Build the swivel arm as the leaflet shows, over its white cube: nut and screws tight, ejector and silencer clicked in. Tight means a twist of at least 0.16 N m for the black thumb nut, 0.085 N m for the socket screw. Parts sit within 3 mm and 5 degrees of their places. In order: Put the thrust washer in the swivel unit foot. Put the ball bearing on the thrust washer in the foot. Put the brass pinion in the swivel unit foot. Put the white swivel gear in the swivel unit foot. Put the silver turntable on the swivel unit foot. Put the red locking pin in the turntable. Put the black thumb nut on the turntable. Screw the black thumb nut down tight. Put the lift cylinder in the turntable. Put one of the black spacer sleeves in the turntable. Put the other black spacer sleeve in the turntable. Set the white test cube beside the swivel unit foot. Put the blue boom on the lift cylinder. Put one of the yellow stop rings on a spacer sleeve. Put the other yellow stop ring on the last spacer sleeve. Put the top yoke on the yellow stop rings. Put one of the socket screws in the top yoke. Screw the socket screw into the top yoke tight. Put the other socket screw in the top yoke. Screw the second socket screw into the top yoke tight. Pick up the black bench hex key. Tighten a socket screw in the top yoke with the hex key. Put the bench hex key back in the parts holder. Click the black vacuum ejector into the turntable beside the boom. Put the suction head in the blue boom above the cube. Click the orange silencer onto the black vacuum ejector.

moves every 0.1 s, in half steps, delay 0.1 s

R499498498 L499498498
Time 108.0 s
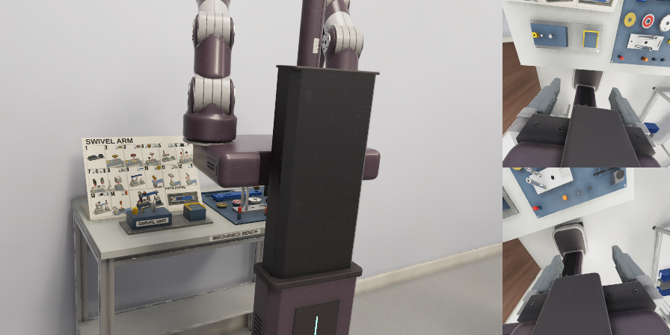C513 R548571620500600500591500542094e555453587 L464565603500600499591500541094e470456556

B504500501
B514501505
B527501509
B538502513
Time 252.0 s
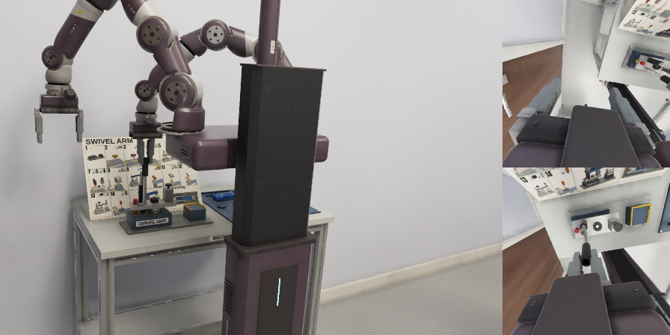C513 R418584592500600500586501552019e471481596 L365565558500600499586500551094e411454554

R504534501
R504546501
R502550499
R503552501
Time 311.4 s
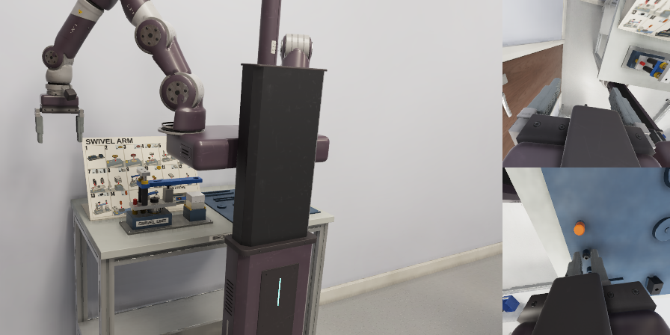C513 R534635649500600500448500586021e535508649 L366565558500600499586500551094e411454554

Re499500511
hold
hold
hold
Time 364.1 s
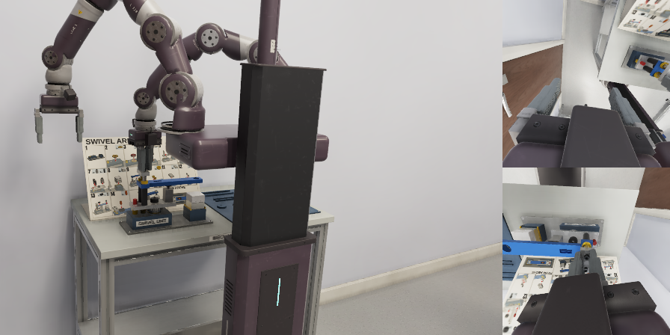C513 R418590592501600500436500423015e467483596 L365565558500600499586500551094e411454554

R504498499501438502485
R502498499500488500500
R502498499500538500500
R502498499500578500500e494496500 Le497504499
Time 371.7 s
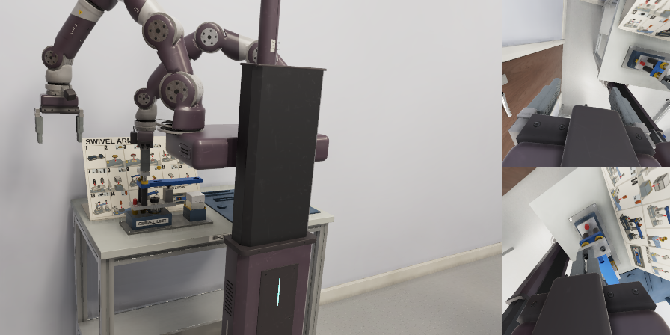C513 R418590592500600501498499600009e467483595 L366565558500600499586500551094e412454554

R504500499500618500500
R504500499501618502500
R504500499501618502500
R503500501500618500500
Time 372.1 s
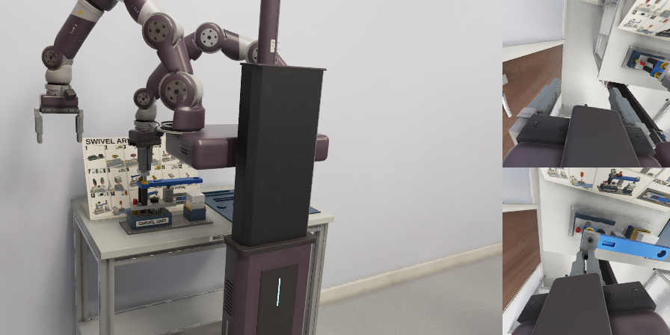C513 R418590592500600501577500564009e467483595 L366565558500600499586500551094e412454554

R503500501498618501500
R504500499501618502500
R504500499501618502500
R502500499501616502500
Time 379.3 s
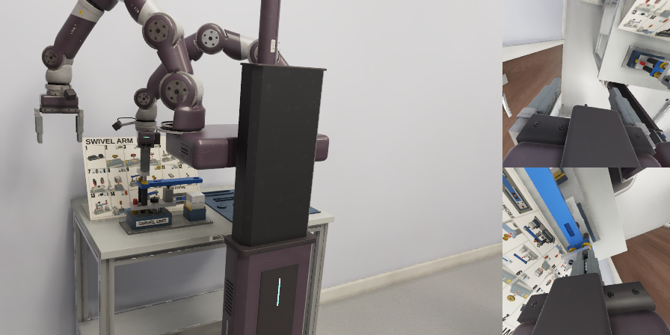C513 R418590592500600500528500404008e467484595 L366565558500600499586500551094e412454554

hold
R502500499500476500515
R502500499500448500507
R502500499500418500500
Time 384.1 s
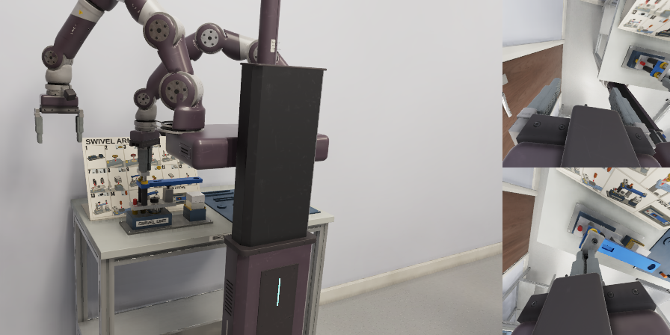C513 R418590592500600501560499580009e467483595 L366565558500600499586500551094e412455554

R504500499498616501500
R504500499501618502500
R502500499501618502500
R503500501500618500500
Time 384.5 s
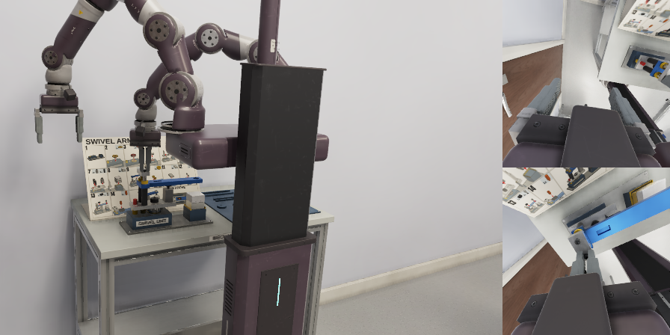C513 R418590592500600500600500503009e467484595 L365565558500600499586500551094e412455554

R503500501500618500500
R504500499501616502500
R504500499501614502500
R503500501501594502500
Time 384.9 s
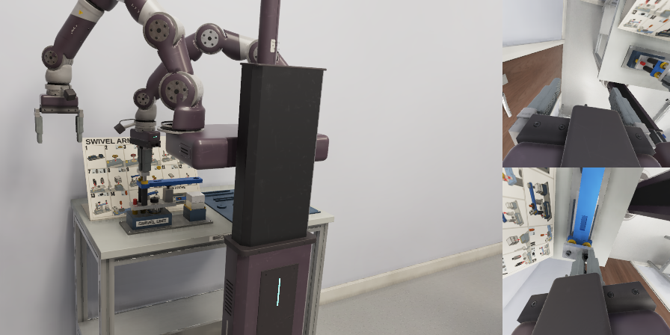C513 R418590592500600500573500432009e467484595 L365565558500600499586500551094e412455554

R503500501500568500500
R502500499500536500500
hold
R504500499500502500500
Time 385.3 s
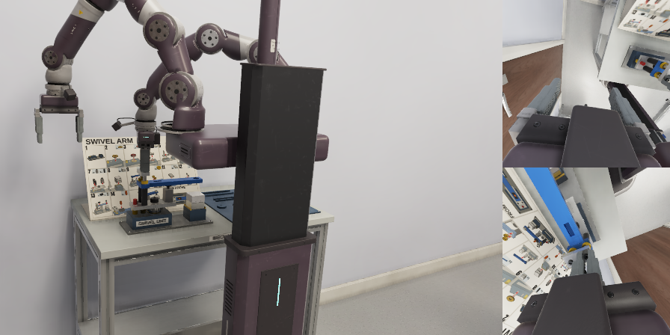C513 R418591592500600500528500404009e467484595 L365565558500600499586500551094e412455554

hold
hold
R503500501500476500514
R503500501500448500506
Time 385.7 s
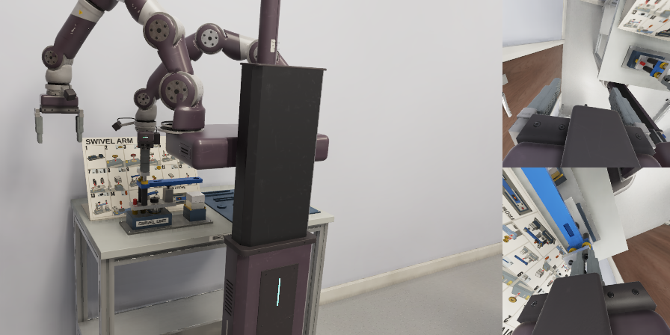C513 R418591592500600500528500404009e467484595 L366565558500600499586500551094e412455554

R504500499500422500500
R502498499500402500500
R502496499500394500500
R502498499500392500500
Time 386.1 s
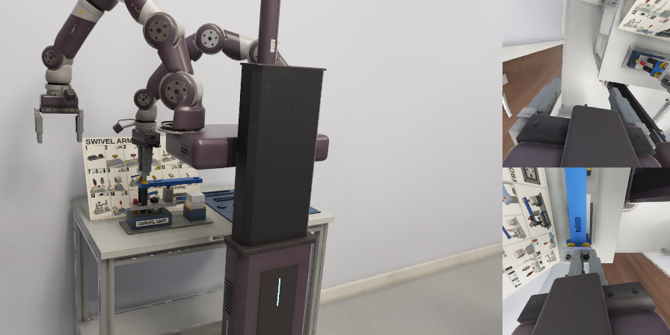C513 R418591592500600500574500433015e467484595 L366565558500600499586500551094e412455554

R502498499500392500500
R503498501500394500500
R504498501500394500500
R504498499500392500500
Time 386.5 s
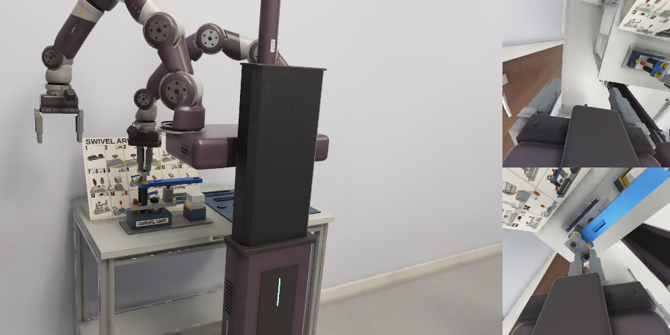C513 R418591592500600500598500518015e467484595 L366565558500600499586500551094e412455554

R502498499499394498500
R502498499499394498500
R502500499500392500500
R503500501500392500500
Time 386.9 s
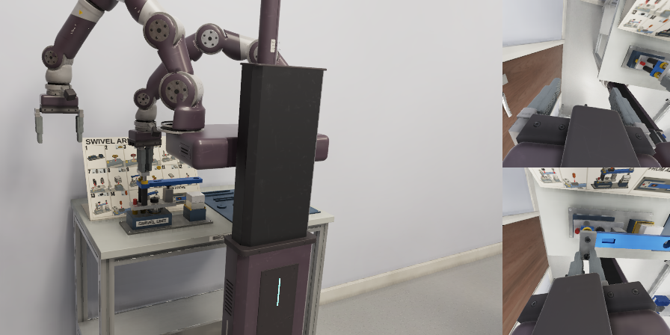C513 R418591592500600500555500584015e467484595 L365565558500600499586500551094e412455554

R504498501500394500500
R504498499500394500500
R504498499500392500500
R502498499500392500500
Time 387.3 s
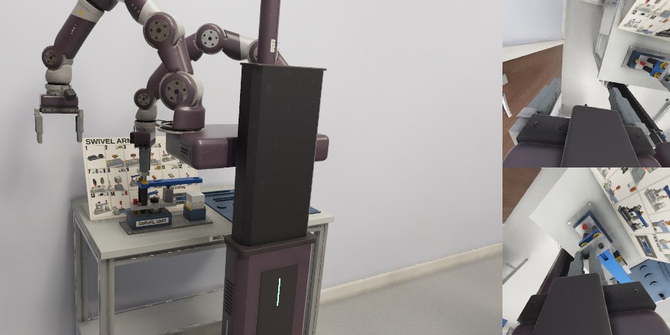C513 R418591592500600500477500597015e467484595 L366565558500600499586500551094e412455554

R502498499500394500500
R503498501502394499500
R504498501502394499500
R504500499500396500500
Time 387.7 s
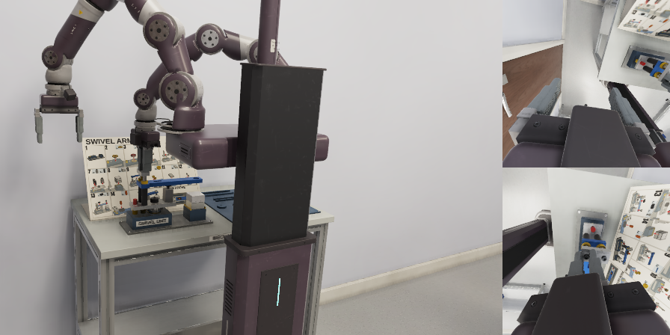C513 R418591592500600500413500550015e467484595 L365565558500600499586500551094e412455554

R502500499500412500500
R502498499500440500485
R502498499500488500500
R503498501501536502500
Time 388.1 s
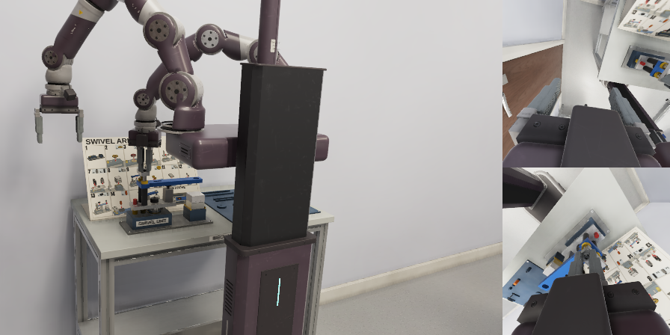C513 R418591592500600500400501497009e467484595 L365565558500600499586500551094e412455554

R503498501501574502500
R502498499500598500500
R502498499500606500500
R504498499501608502500
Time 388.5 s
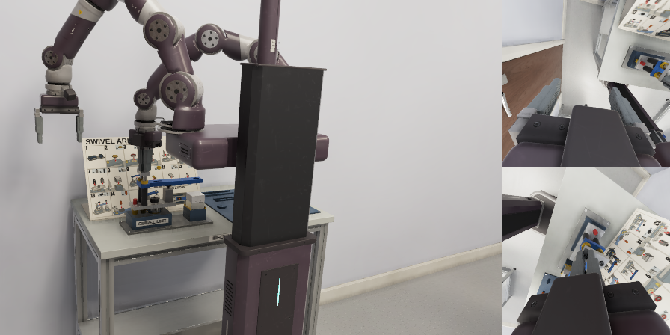C513 R418591592501600500416500554009e467484595 L366565558500600499586500551094e412455554

R504498501501606502500
R503498501501606502500
R502498499500606500500
R502498499500606500500
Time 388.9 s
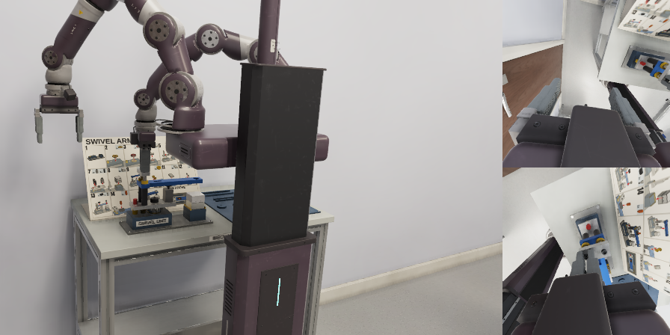C513 R418591592500600501480500598009e467484595 L366565558500600499586500551094e412455554

R504498499501608502500
R504498499501608502500
R504498499501606502500
R502498499498608501500
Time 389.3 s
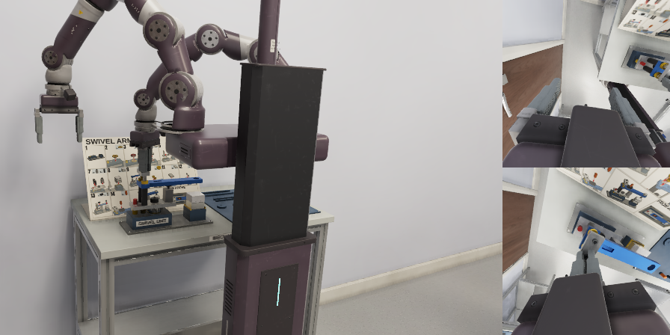C513 R418591592500600501549499587009e467484595 L365565558500600499586500551094e412455554

R502498499498606501500
R502498499501606502500
R502498499501606502500
R502498499501606502500
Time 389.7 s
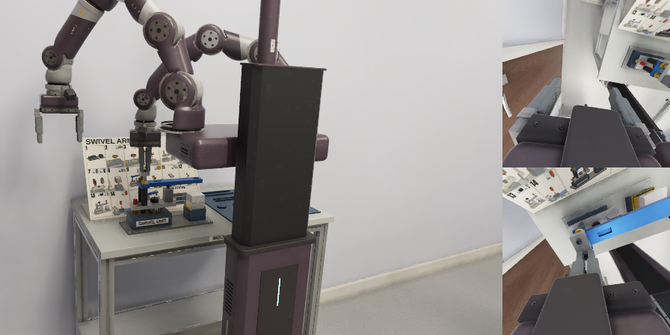C513 R418591592501600500597499524009e467484595 L365565558500600499586500551094e412455554

R502496499501606502500
R504496499501606502500
R502496499501608502500
R502496499501604502500
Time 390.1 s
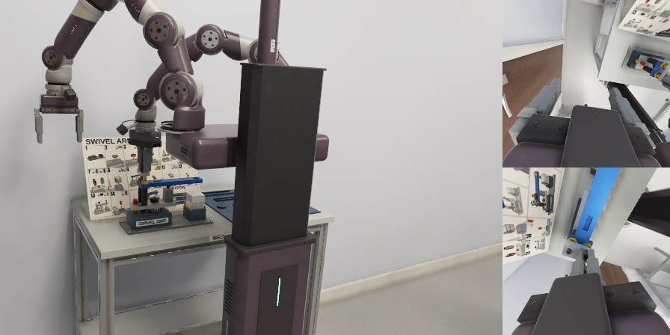C513 R418591592500600500584500446009e467484595 L365565558500600499586500551094e412455554

R502496499501588502500e494494500 Le497504499
R504498499500566500500
R504498499500536500500
hold
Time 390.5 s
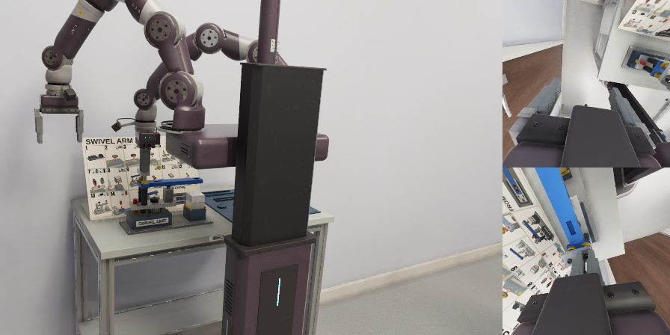C513 R418591592500600500530500405009e466483595 L366565558500600499586500551094e412455554

hold
hold
hold
hold
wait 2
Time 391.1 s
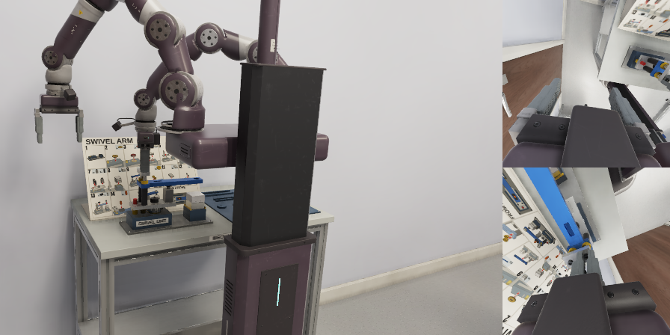C513 R418591592500600500529500404009e467483595 L365565558500600499586500551094e412455554

R506498500500500500514
R506498500500500500508
R504498499
hold
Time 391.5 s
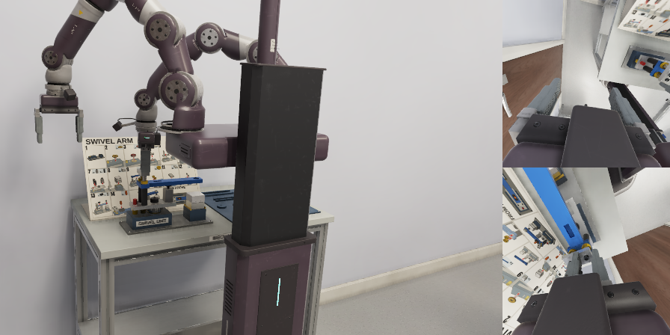C513 R418591592500600500529500404021e467483595 L365565558500600499586500551094e412455554

hold
R502490499
R504478501
R525478517500484500500
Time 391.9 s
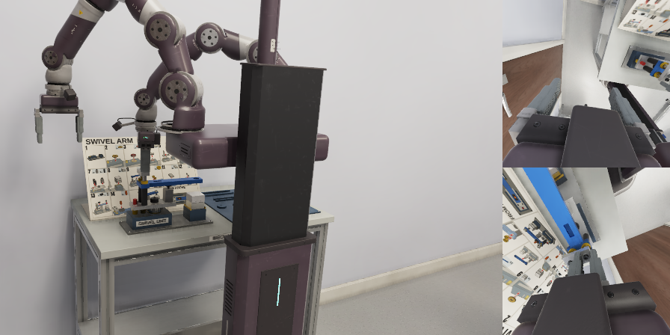C513 R418589592500600500529500404017e467482595 L365565558500600499586500551094e412455554

R554488539500460500494
R574502555500444500500
R587514563500436500500
R592522565500432500500
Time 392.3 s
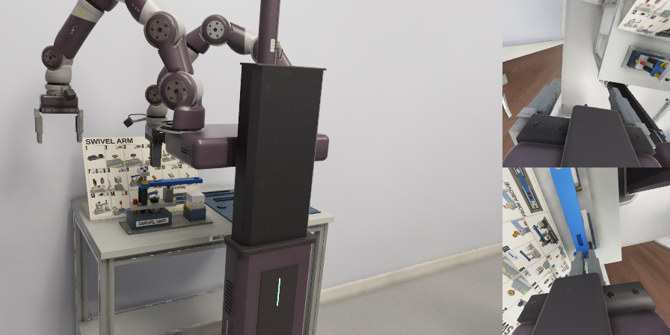C513 R427588599499600500552500414011e472476600 L366565558500600499586500551094e412455554

R591524566499432498500
R591524566501432497500
R592524565502432499500
R592524563502432499500
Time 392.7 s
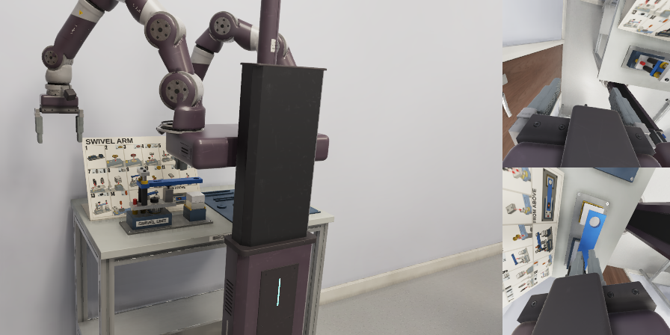C513 R449594616499600500590500457011e479473612 L365565558500600499586500551094e412455554

R592528565502432499500
R590534564502434499500
R589540562501436497500
R588544558501438497500
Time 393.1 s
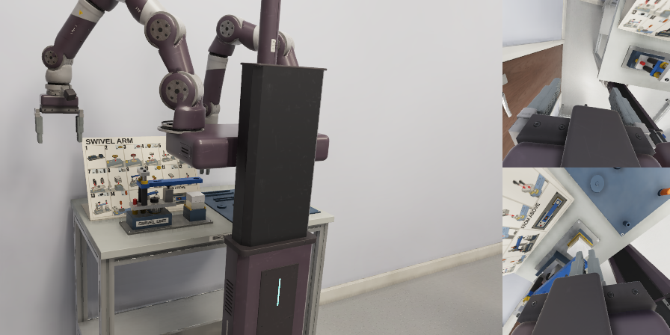C513 R468601630499600500600501506011e484476626 L366565558500600499586500551094e412455554

R591546555502436499500
R593542548500436500500e552540565
R598534544500434500500e556534570 Le500502500
R602530543502434499500e564530569
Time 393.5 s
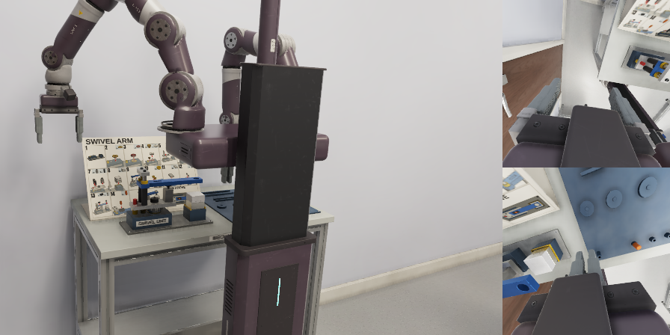C513 R488610641500600499585501552011e493484643 L365565558500600499586500551094e412455554

R604530538504434499500
R605530535504434499500
R605528535504436499500
R605528535511436496500
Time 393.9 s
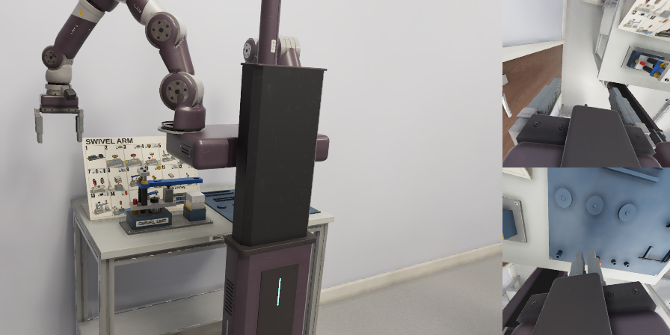C513 R510617650499600499550501587011e513491657 L365565558500600499586500551094e412455554

R607530539521434495500
R605530542532434493500
R605528542540436493500
R602526545544436498500
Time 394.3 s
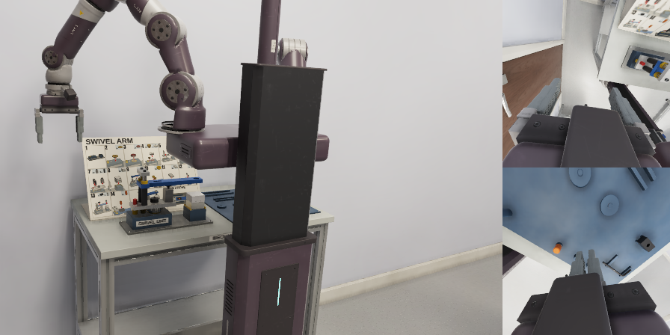C513 R530623658498599512508488599011e531497662 L366565558500600499586500551094e412455554

R598526544544436504500
R587530538539444508500
R574534530533452510500
R548528517522468507500
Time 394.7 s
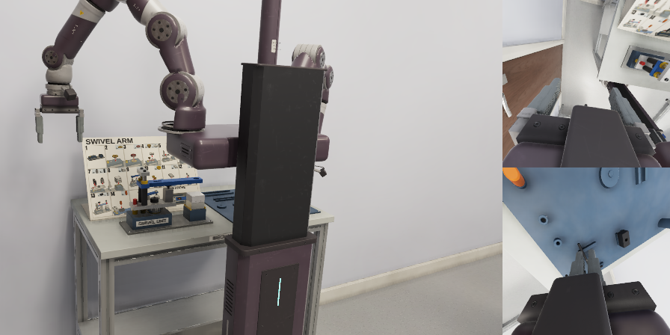C513 R550629668482591537465459584011e566508655 L366564558500600499586500551094e412455554

R521516505
R504508501
hold
hold
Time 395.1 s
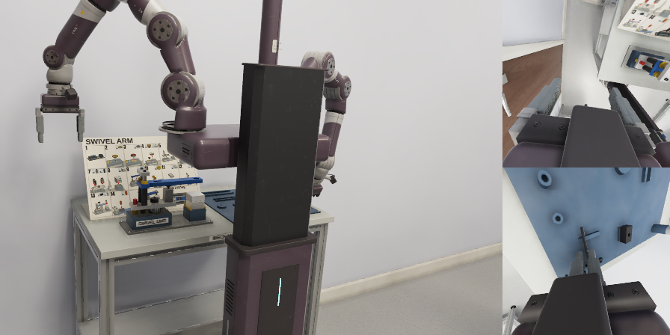C513 R556634670474587542455450574011e578515651 L366564558500600499586500551094e412455554

hold
hold
hold
R497498499
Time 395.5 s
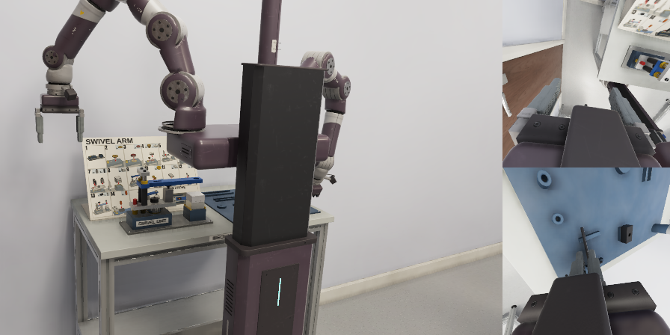C513 R556634670474587543456450574011e577515651 L366564558500600499586500551094e412455554

R496500499
hold
hold
hold
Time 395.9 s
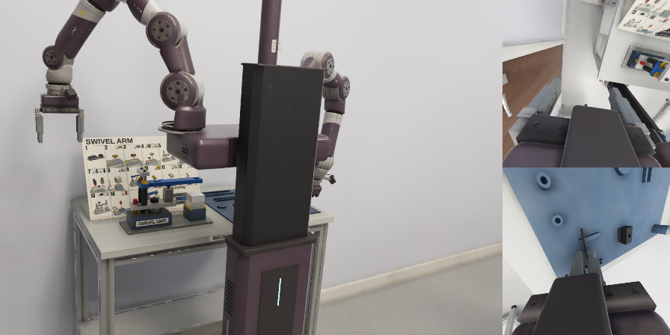C513 R556634670474587542456450574011e577515651 L366564558500600499586500551094e412455554

R497504503
R494510508
R493514509
R494512508
R497508503
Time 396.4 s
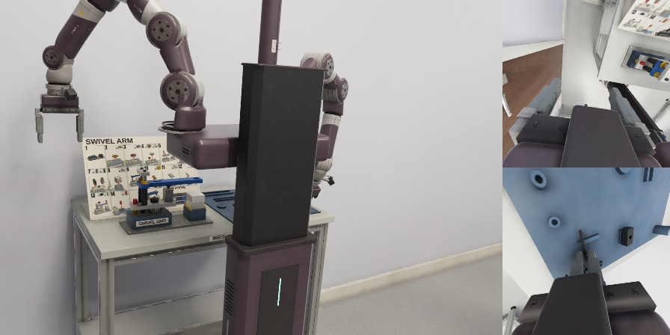C513 R554637672474587542456450574011e575518653 L366564558500600499586500551094e412455554

hold
hold
R500498500500500500490
hold
